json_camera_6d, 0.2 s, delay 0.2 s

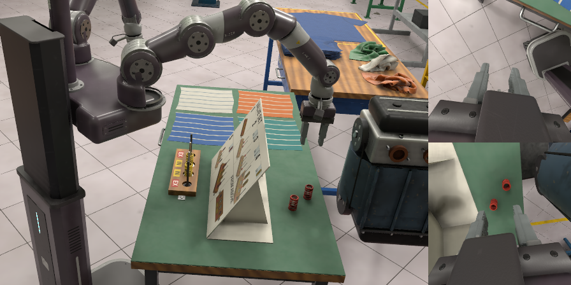R 302 -7 1419, -7 86 51, 100 8 0, 45. L -320 -308 1935, 3 86 51, 14 51 -85, 36. Base. Camera 1732, 6 -86 -51
{"right": {"position": [0.302, -0.007, 1.419], "rotation": [0.038, -0.505, 0.862, 0.997, 0.079, 0.002], "gripper": 0.045}, "left": {"position": [-0.320, -0.308, 1.935], "rotation": [0.990, -0.100, 0.103, 0.139, 0.505, -0.852], "gripper": 0.036}, "base": [0.000, 0.000, 0.000]}

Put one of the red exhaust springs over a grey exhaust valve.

{"right": {"position": [0.315, 0.068, 1.456], "rotation": [0.038, -0.506, 0.862, 0.998, 0.068, -0.004], "gripper": 0.045}, "left": {"position": [-0.320, -0.308, 1.935], "rotation": [0.990, -0.099, 0.103, 0.139, 0.505, -0.852], "gripper": 0.036}, "base": [0.000, 0.000, 0.000]}
